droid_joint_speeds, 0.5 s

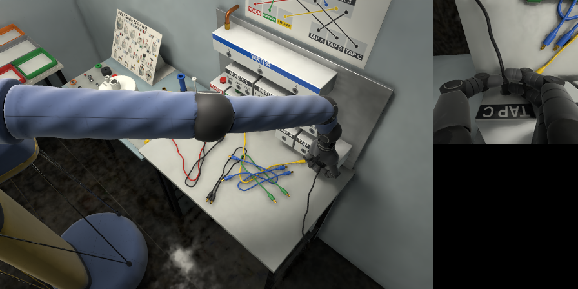R joints 80 38 -123 36 -51 23 12, 947 -685 884, 11 -2 -99, 2 100 -1, 5, tips 0 -16 158, 15 7 160, -15 15 161. Torso joints 924. Base. Camera 255 -969 1961, 35 49 -80, 76 -64 -6

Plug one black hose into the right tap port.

[0.00, 0.00, 0.00, -0.01, 0.00, 0.00, 0.00, 0.85, 0.000, -0.016, 0.003, 0.000, 0.022, 0.002, 0.000, 0.017, 0.004, 0.000, 0.000, 0.000, 0.000]
